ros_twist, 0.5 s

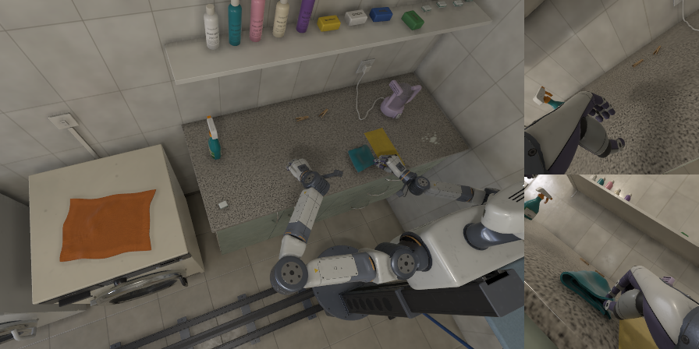R 495 -135 32, 67 24 -71, 66 25 71, 0, tips 15 39 125, 17 54 126, 7 44 65, -10 42 57, -22 41 52. L 500 313 162, 8 -11 -99, -100 0 -9, 47, tips 15 -15 125, 21 -78 125, 4 -78 125, -13 -78 122, -28 -80 109. Base. Camera 123 729 1196, 37 -23 -90, -34 -94 10

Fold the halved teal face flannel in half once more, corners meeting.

right_twist: {linear: {x: 0.000, y: 0.000, z: 0.000}, angular: {x: 0.00, y: 0.00, z: 0.00}}
right_gripper: {position: 0.011}
right_thumb: {thumb_x: -0.002, thumb_y: -0.032, thumb_z: 0.004}
right_index: {index_x: -0.003, index_y: 0.034, index_z: 0.004}
right_middle: {middle_x: -0.002, middle_y: -0.001, middle_z: 0.011}
right_ring: {ring_x: 0.000, ring_y: 0.000, ring_z: 0.013}
right_little: {little_x: 0.000, little_y: -0.002, little_z: 0.007}
left_twist: {linear: {x: 0.000, y: 0.000, z: 0.000}, angular: {x: 0.00, y: 0.00, z: 0.00}}
left_gripper: {position: 0.048}
left_thumb: {thumb_x: 0.000, thumb_y: 0.000, thumb_z: 0.000}
left_index: {index_x: 0.000, index_y: 0.000, index_z: 0.000}
left_middle: {middle_x: 0.000, middle_y: 0.000, middle_z: 0.000}
left_ring: {ring_x: 0.000, ring_y: 0.000, ring_z: 0.000}
left_little: {little_x: 0.000, little_y: 0.000, little_z: 0.000}
cmd_vel: {linear: {x: 0.000, y: 0.000}, angular: {z: 0.000}}
